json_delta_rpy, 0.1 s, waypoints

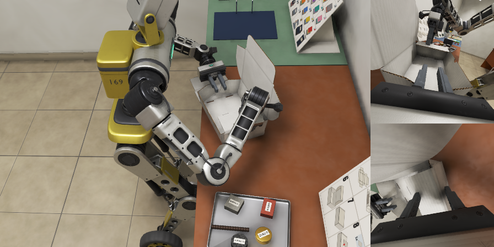R 368 -27 88, -11 37 -92, 25 -89 -38, 61. L 262 156 82, 39 -91 -14, -92 -40 0, 25. Base. Camera 298 -1066 1221, -11 67 -74, 99 8 -7

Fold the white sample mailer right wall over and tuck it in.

{"right": {"position": {"x": 0.3, "y": 0.5, "z": -0.6}, "rotation": {"roll": -0.1, "pitch": 0.0, "yaw": 0.0}}, "left": {"position": {"x": 1.0, "y": 0.6, "z": -7.0}, "rotation": {"roll": 0.4, "pitch": 0.1, "yaw": 0.5}, "grip": 0.17}}
